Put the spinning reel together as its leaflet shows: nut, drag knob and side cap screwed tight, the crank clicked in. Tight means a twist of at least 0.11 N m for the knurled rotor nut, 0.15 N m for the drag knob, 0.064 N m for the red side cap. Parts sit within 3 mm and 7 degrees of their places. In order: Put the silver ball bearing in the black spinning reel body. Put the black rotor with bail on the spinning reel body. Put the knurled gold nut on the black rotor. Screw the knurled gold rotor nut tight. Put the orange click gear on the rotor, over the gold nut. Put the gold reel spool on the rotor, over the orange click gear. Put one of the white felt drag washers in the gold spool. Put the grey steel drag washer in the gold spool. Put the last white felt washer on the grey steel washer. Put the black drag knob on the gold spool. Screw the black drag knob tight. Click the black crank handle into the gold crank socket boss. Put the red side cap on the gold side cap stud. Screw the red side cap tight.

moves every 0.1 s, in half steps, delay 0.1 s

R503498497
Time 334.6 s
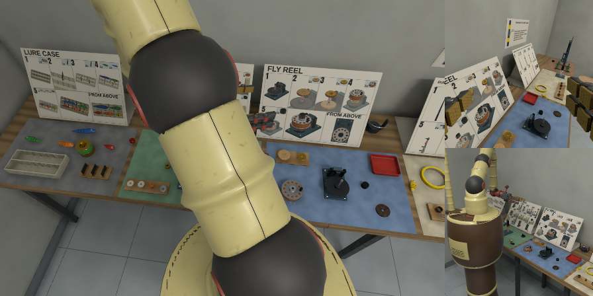C556 R523635375595518527530481407132e466518343

R504498499499502503500
R505500503495506506460
R507502508489514512460
R511506513481524521460
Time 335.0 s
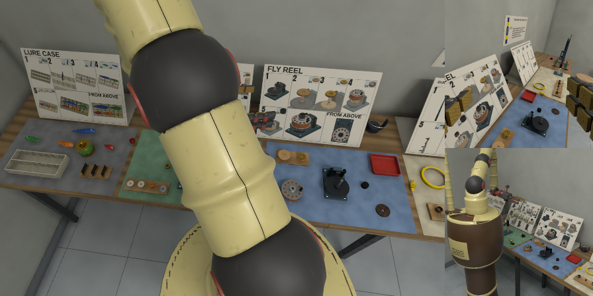C556 R523635376595521523528479406131e467517343

R516508518479532532460
R519512521477538541460
R522512522479540547460
R524514522485540551460
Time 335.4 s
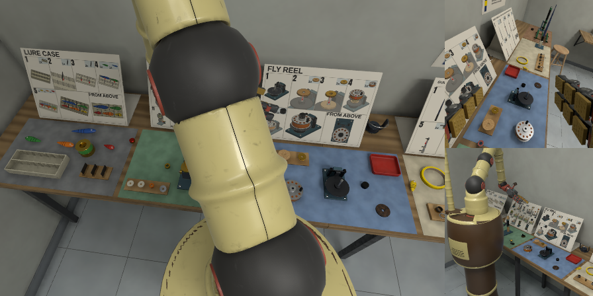C556 R526638380589545495511469406102e478510344

R524512522495540556464
R523512520502540558500
R524514517511538560500
R526516515519538559500
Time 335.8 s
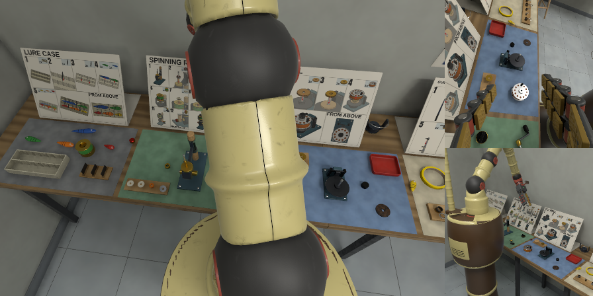C556 R530642385560575471496467406065e497504343

R528518514528538556500
R528520514536536554500
R527522512540530546500
R522518510539526538500
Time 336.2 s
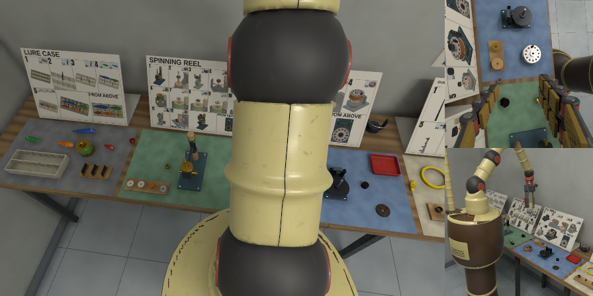C556 R535646389519596479481483403061e516497338

R514514506534520527500
R509510501524512516500
R502506499513506508500
hold
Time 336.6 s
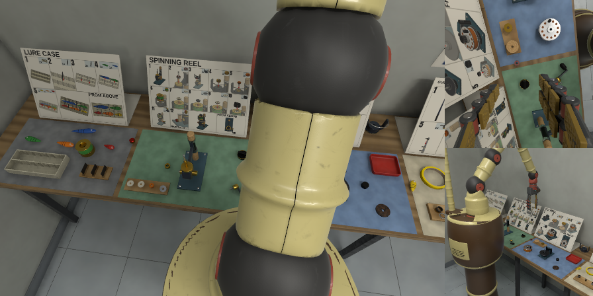C556 R539649391501600499471499404061e526494332

hold
hold
hold
hold
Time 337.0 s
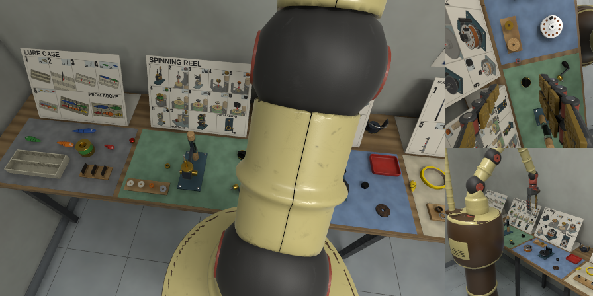C556 R539650391500600500470500405061e527493331

hold
R498494494
R498494492
hold
hold
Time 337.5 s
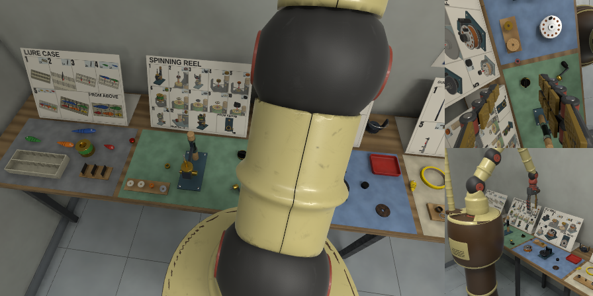C556 R539649391500600500470500405061e527493331

hold
hold
R499502498e498512507
R499512498e498520507
R499524496e498530507
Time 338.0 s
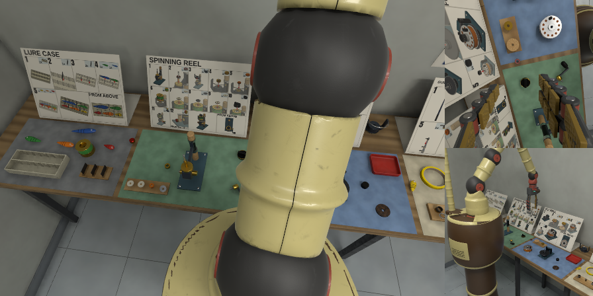C556 R539650391500600500470500405061e527493331

R499530496e498540507
R499540496e498546507
R499546498e499552511
R499548498e500552513
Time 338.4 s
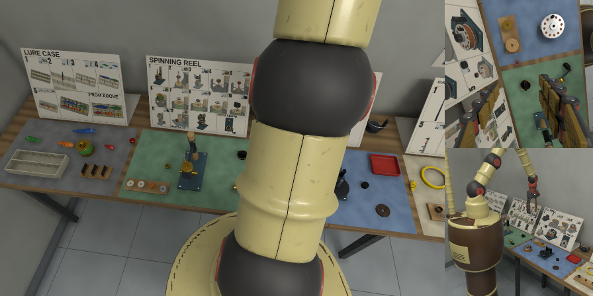C556 R539658390500600500470500405061e527500331

R497546499e499550511
R497542497e499548509
R499536496e497546505
R499536498e499546504
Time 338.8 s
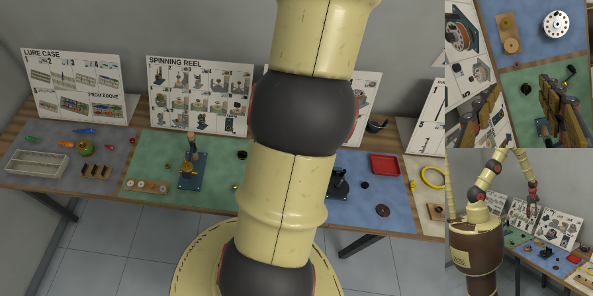C556 R538668390500600500470500405061e527510332

R499540498e500548506
R499540498e498548507
R499540498e498548507
R499538498e499546504
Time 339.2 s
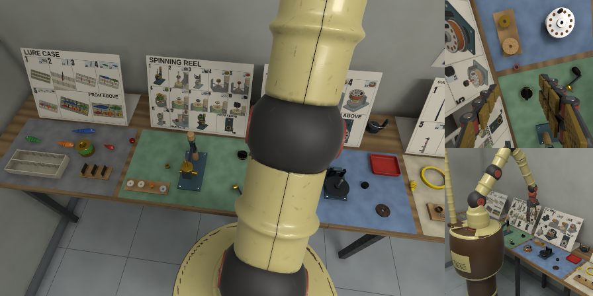C556 R539677391500600500470500405061e527519332

R499540496e498548507
R499538496e497546505
R499540498e498548507
R499540498e498548507
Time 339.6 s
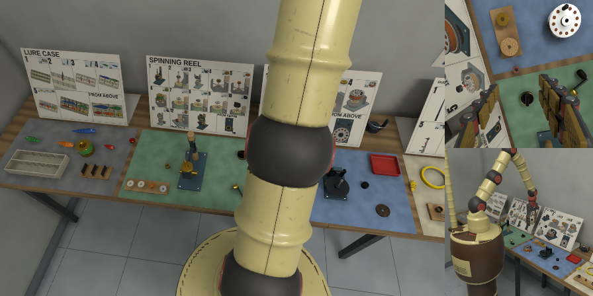C556 R539686390500600500470500405061e527528332

R499538498e497546505
R497536499e497546505
R497540499e498548507
R499540498e500548506
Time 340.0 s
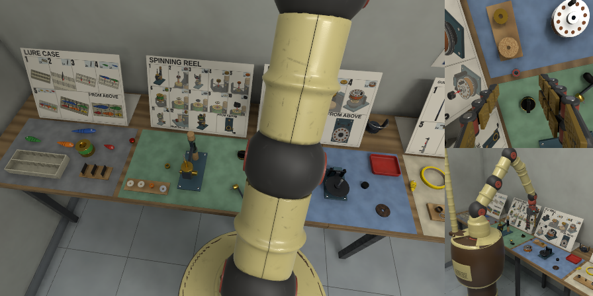C556 R538695391500600500470500405061e527537332

R499540498e500546506
R499536498e499544504
R499538496e500546506
R499538496e499546504
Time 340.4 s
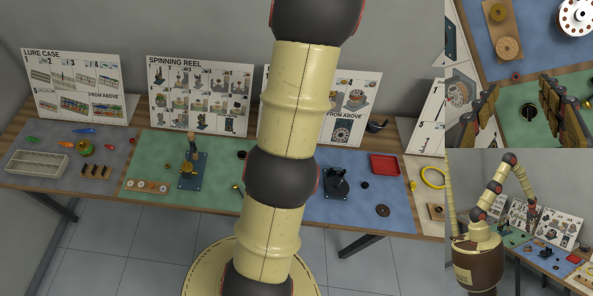C556 R539704391500600500470500405061e527546332

R499534498e499544503
R499526498e497540499
R499516498e497530499
R499508498
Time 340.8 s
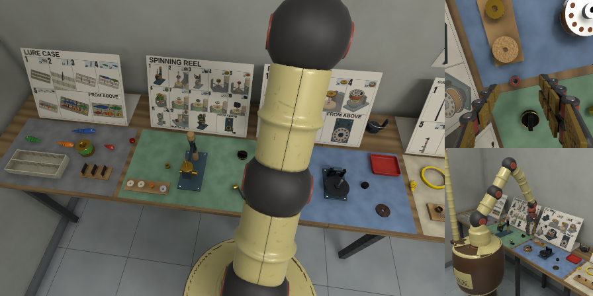C556 R539711390500600500470500405061e527554331

hold
hold
hold
hold
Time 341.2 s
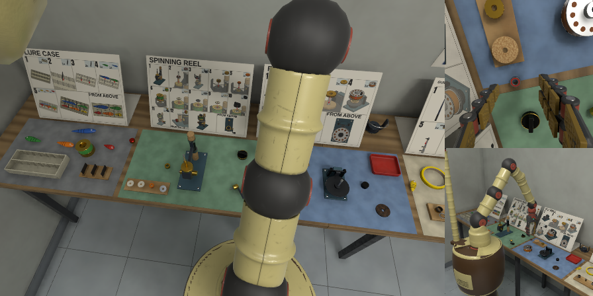C556 R539712391500600500470500405061e527556331

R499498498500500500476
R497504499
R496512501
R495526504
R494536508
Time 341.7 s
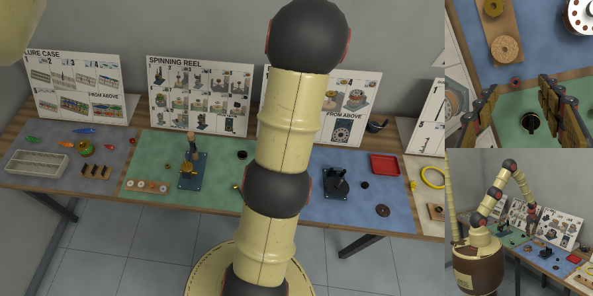C556 R538714391500600500470500405057e527557332

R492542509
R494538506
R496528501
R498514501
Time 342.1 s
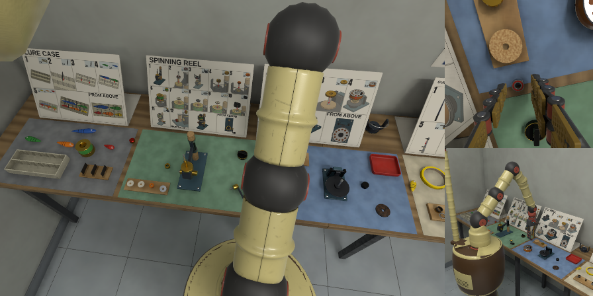C556 R537723393500600499470499405037e528562339

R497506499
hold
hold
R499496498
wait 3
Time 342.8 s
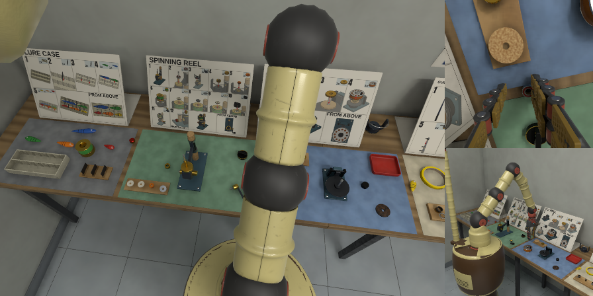C556 R537724393500600500470500405037e528564340

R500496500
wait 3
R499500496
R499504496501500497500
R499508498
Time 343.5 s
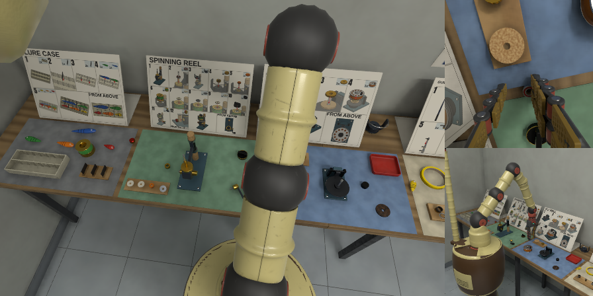C556 R537725393500600500470500405037e528564340

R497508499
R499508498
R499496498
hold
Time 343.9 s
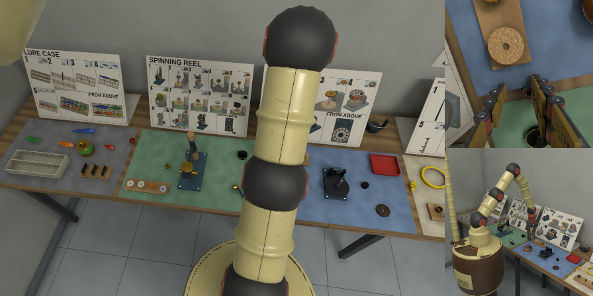C556 R537726393500600500470500405038e528565341

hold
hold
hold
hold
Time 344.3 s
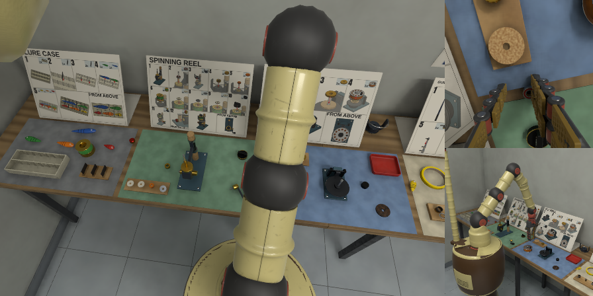C556 R537726393501600500470500405037e528564341

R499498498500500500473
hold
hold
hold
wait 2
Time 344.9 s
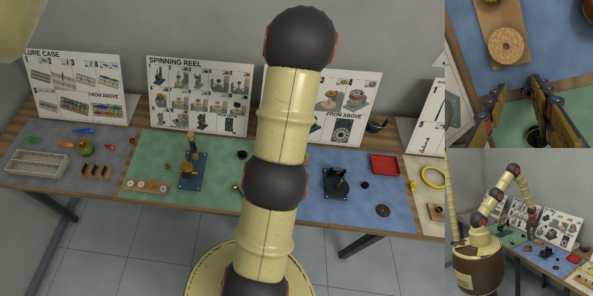C556 R537726393500600500470500405036e528564341

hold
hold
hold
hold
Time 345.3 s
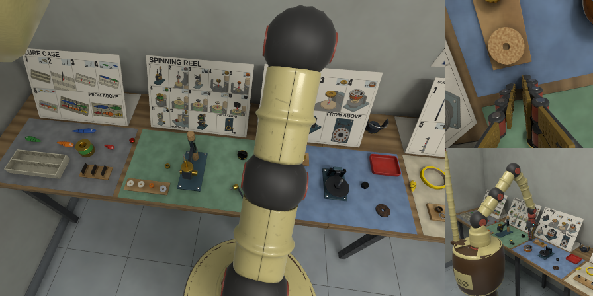C556 R537726393500600500470500405010e528565341

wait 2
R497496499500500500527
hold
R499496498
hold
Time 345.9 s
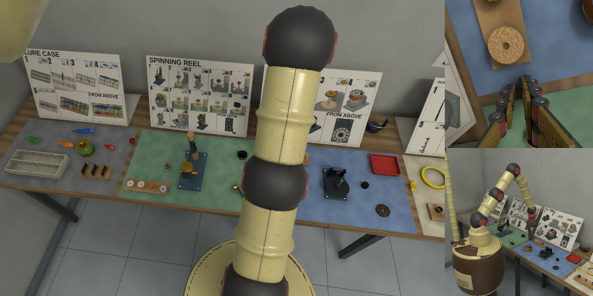C556 R537726393500600500470500405010e528564341

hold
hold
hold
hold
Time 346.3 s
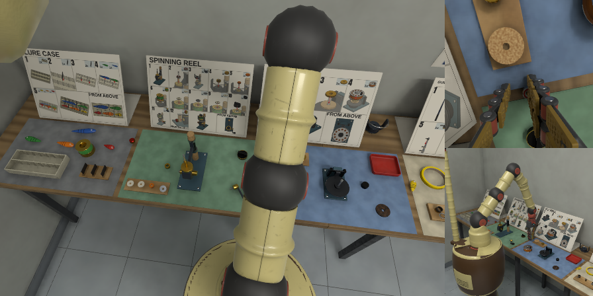C556 R537726393500600500470500405031e528564341

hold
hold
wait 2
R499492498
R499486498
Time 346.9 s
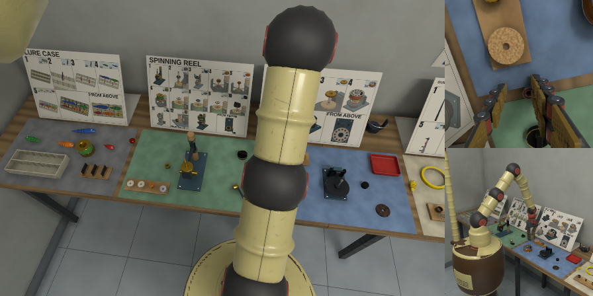C556 R537726393500600500470500405037e528564341

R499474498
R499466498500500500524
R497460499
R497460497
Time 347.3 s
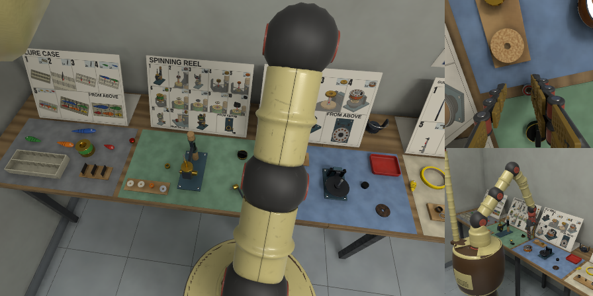C556 R537722393500600500470500405037e527562338

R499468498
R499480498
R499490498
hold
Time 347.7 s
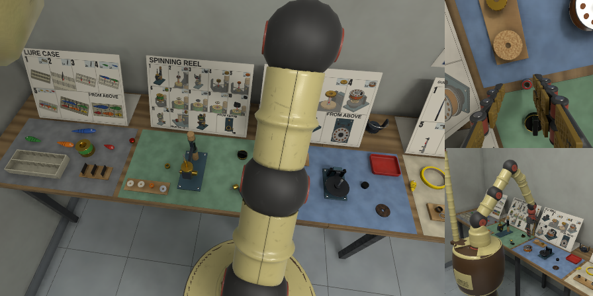C556 R537716393500600500470500405048e526558335

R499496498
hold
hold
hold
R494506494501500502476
